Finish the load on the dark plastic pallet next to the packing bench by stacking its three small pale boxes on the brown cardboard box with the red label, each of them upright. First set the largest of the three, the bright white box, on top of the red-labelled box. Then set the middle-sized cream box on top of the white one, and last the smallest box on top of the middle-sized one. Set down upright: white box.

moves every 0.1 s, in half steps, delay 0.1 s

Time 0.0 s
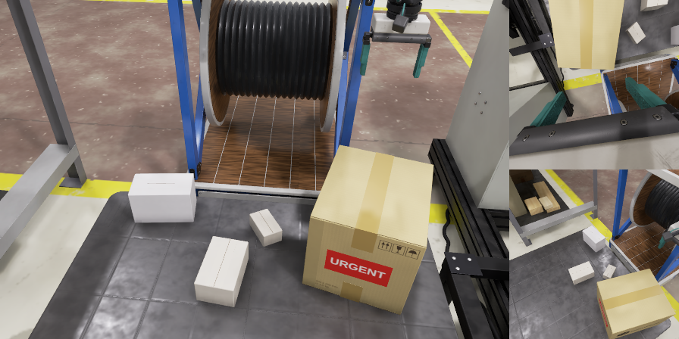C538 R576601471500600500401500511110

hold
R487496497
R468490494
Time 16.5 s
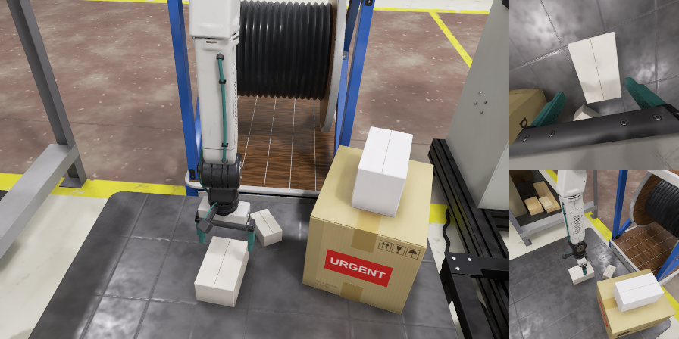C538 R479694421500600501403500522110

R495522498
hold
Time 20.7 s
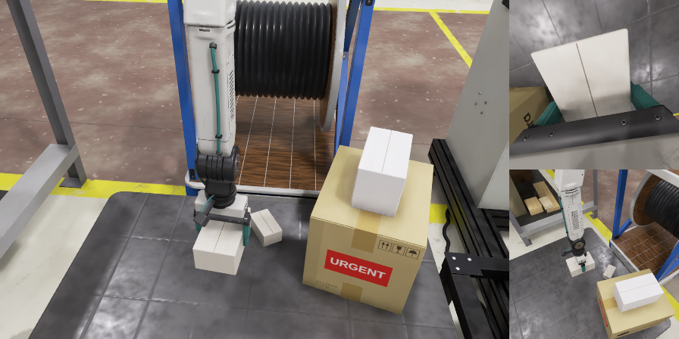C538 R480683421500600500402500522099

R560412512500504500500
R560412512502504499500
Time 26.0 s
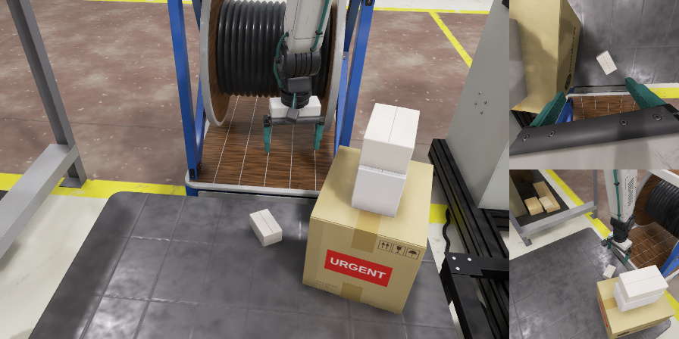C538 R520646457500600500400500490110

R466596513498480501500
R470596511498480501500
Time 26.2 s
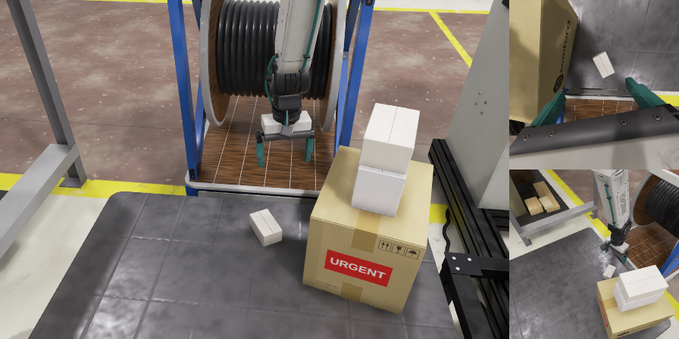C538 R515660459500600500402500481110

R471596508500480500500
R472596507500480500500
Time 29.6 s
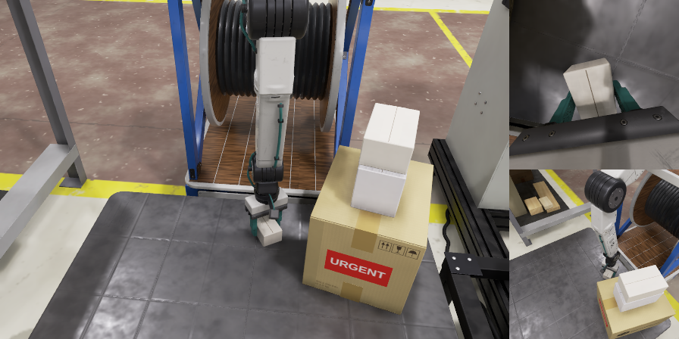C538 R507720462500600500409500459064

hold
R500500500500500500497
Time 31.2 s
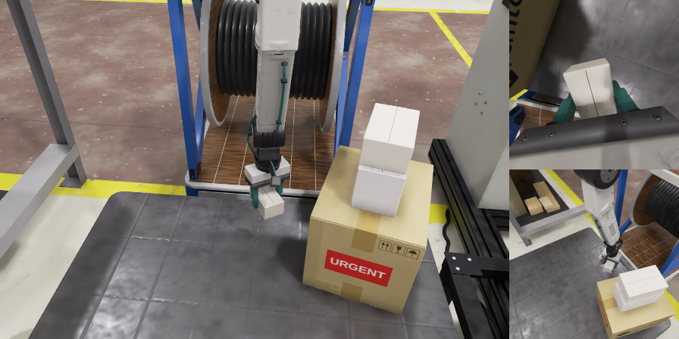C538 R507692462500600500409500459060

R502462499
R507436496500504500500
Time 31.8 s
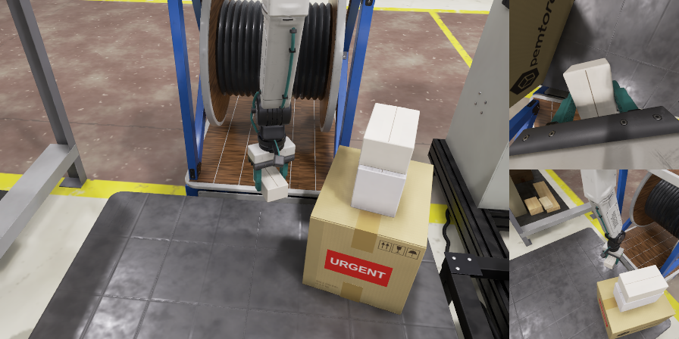C538 R509673460500600500407500464060

R534400487500522500500
R538400487502522499500
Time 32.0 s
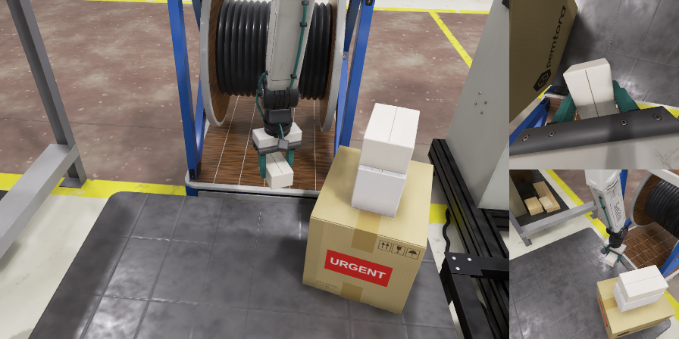C538 R513662459500600499404500471060

R540400486502522499500
R542402485500524500500
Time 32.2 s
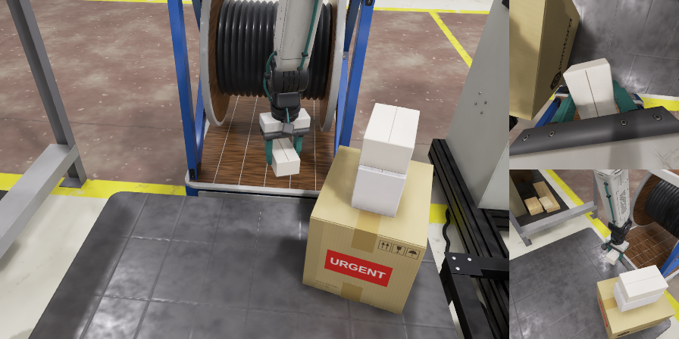C538 R518647457500600500402500481060

R544404484500522500500
R546404485500522500500
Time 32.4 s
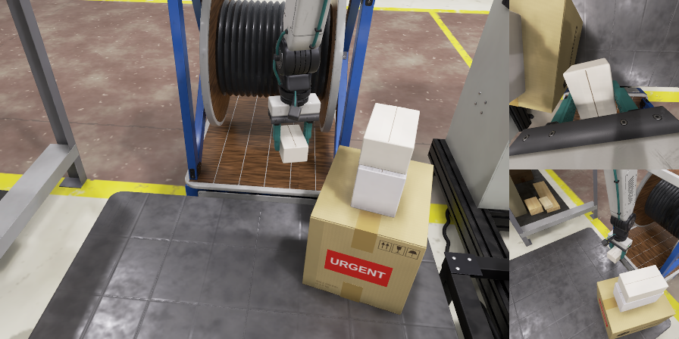C538 R522639456500600500401500489060

R548406484500522500500
R552410482502522499500
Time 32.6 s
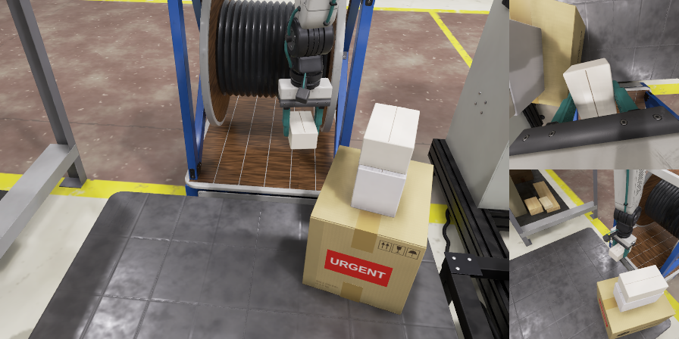C538 R527628455500600499400500497060

R555412481502522499500
R561416478500522500500
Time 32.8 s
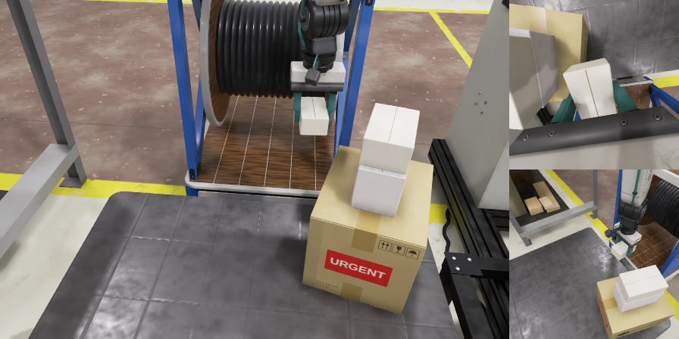C538 R533618453500600500400500506060

R568422474500524500500
R578434471500524500500
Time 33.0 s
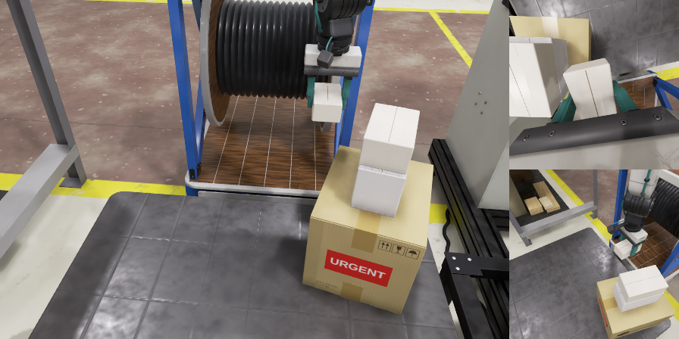C538 R540608450500600500401500515060

R586448470500522500500
R591466467500520500500
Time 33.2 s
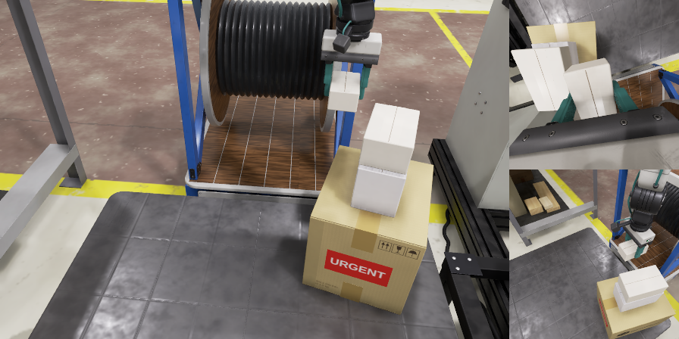C538 R548601447500600500403500524060

R594486468500516500500
R582512471500510500500
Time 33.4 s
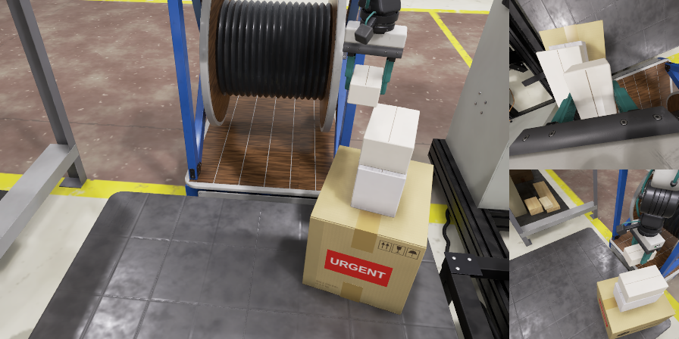C538 R561596443499600500406499533060

R561540478501506497500
R536556486501504497500
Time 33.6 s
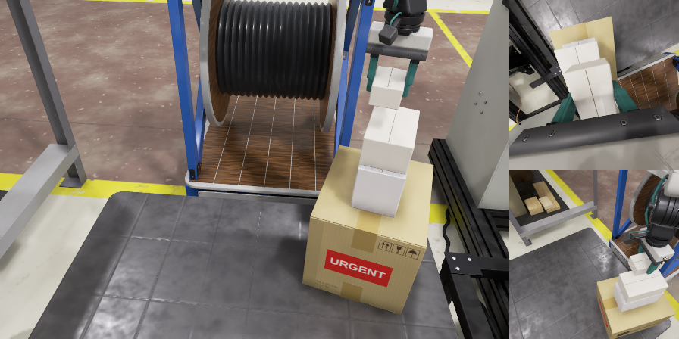C538 R568598441499600500407499536060

R513554495
R502542499
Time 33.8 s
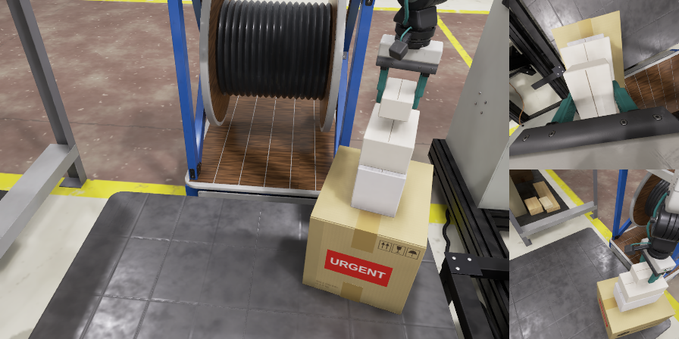C538 R572604439500600501407499537060

R497528499
R497516499
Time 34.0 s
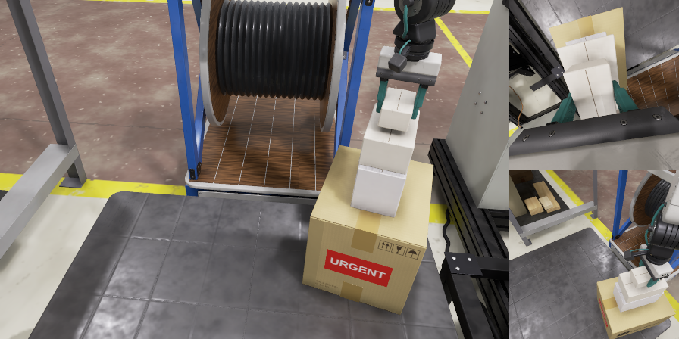C538 R573609439500600501407500537060

R500506500
hold
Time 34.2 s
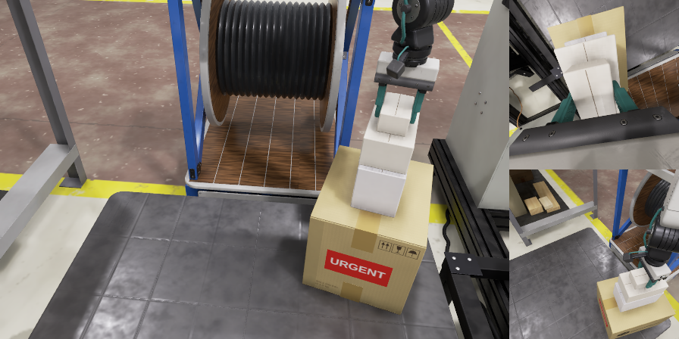C538 R572611439500600500407500537060

hold
hold
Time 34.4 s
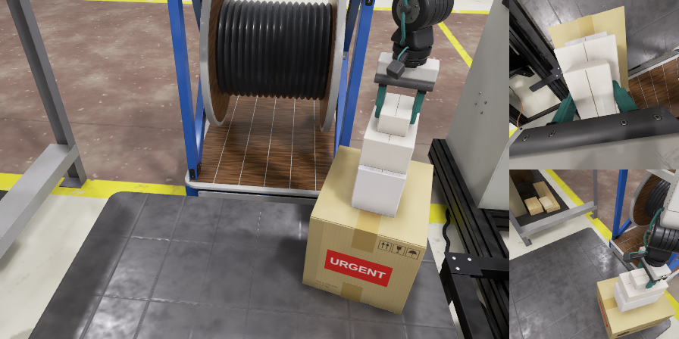C538 R572611439500600500407500537060

R500500500500500500514
hold
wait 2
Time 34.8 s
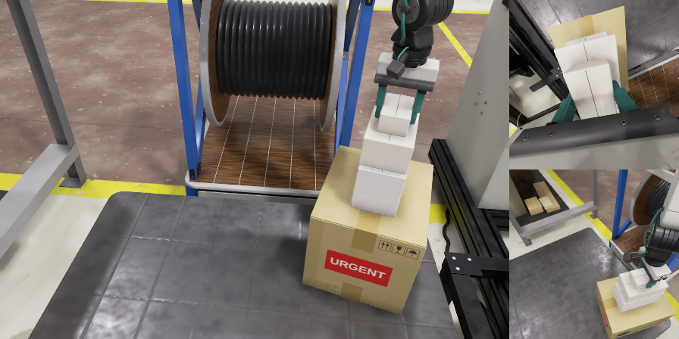C538 R573611439500600500407500537060

hold
hold
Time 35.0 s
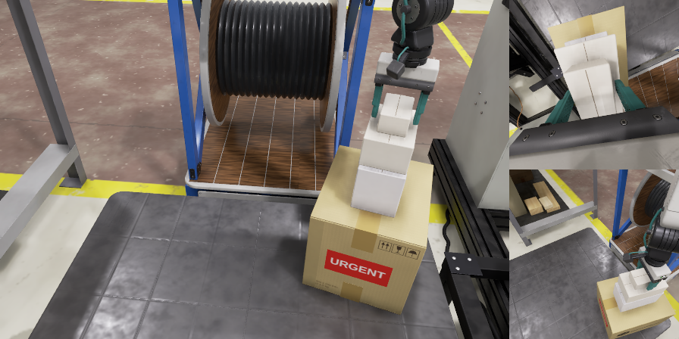C538 R572611439500600500407500537074

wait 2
R498476501500500500536
R498450501
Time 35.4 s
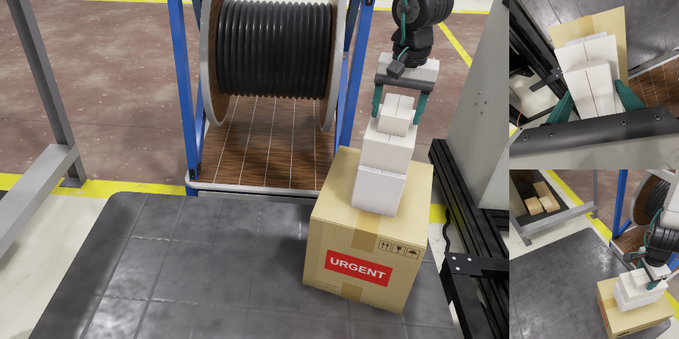C538 R572611439500600500407500537074

R498426501
R494412505
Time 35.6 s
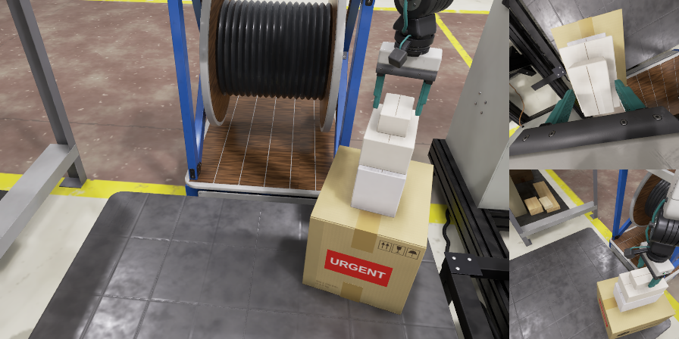C538 R572604439500600500407500537079

R484406517
R477412530
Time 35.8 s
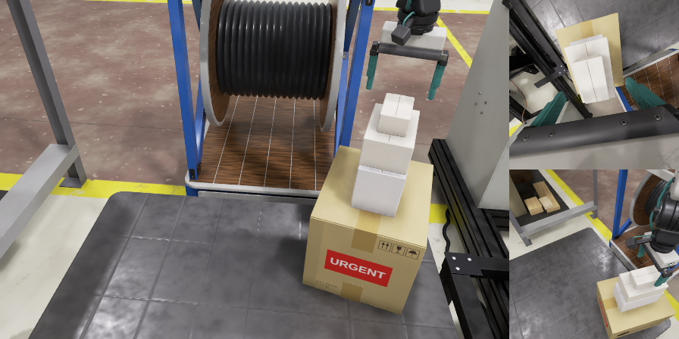C538 R571593440500600500407500537110

R477426534
R480444531
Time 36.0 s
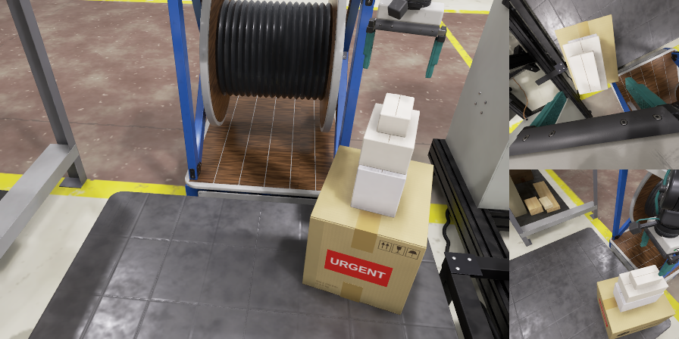C538 R568584443501600500407501537110

R487470518
R496492506
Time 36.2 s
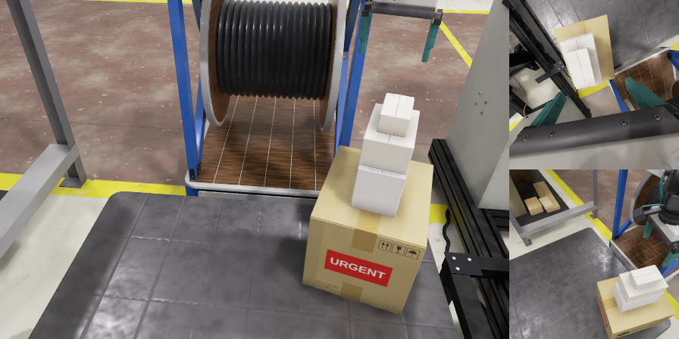C538 R566578447500600500407500537110

hold
hold
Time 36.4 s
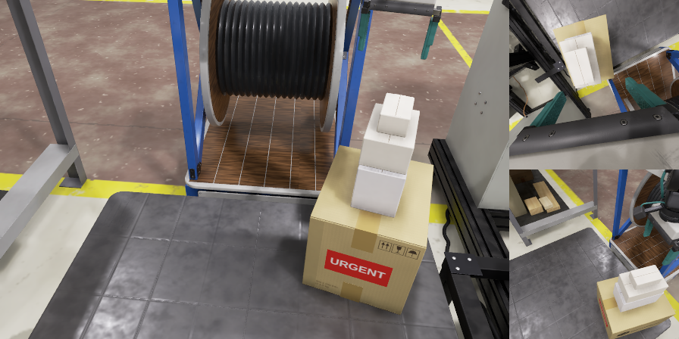C538 R566578447500600500407500537110

hold
hold
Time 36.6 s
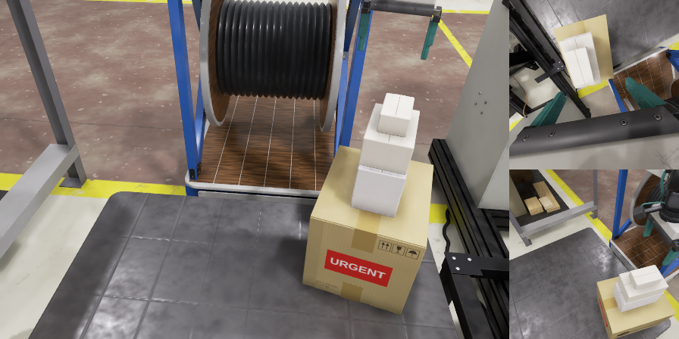C538 R566578447500600500407500537110

hold
hold
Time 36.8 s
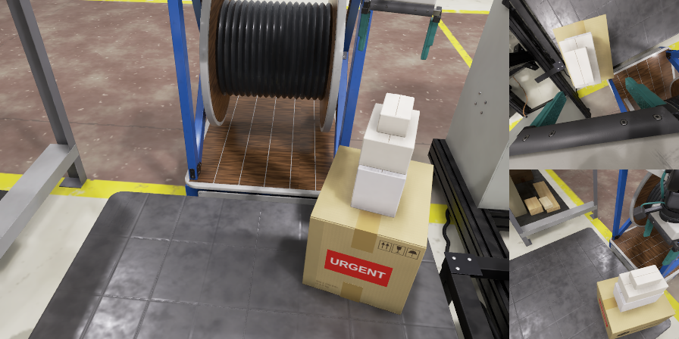C538 R566578447500600500407500537110

hold
hold
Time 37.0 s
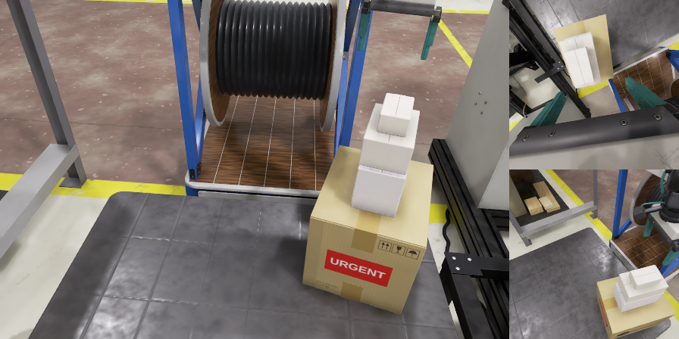C538 R566578447500600500407500537110

hold
hold
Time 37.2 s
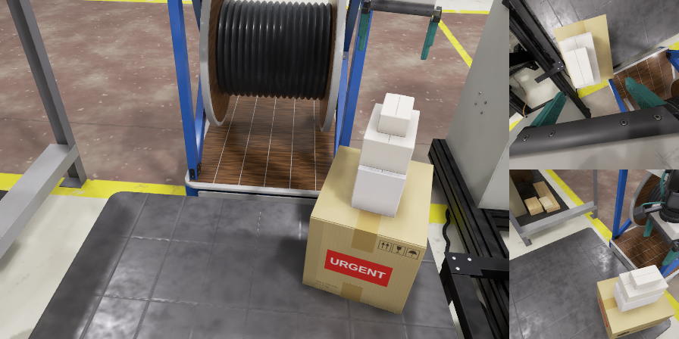C538 R566578447500600500407500537110

done
